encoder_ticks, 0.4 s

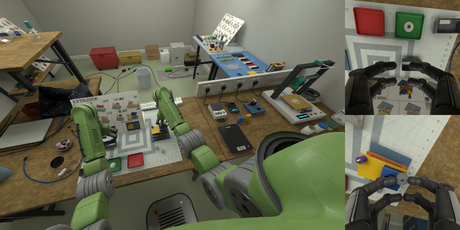R joints -10 14 53 34 126 139 -154, 562 -117 110, -12 -5 -99, 35 -94 0, 18, tips 19 -17 131, 18 17 131, -18 8 128, -18 -9 128. L joints 6 3 52 61 116 153 18, 538 249 138, 0 0 -100, 2 100 0, 22, tips 18 19 131, 18 -19 130, -18 -19 130, -18 18 130. Torso joints 846. Base. Camera 108 -22 787, 60 -19 -78, -29 -96 0
1932,2210,2647,2439,3477,3626,297,18,19,-17,131,18,17,131,-18,8,128,-18,-9,128,2120,2079,2635,2737,3363,3789,2257,22,18,19,131,18,-19,130,-18,-19,130,-18,18,130,846,0,0,2048

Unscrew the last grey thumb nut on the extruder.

1936,2219,2618,2468,3480,3648,438,20,19,-18,131,18,19,131,-18,10,128,-18,-10,128,2120,2080,2635,2737,3363,3789,2257,22,18,19,130,18,-19,130,-18,-19,130,-18,19,130,846,0,0,2048
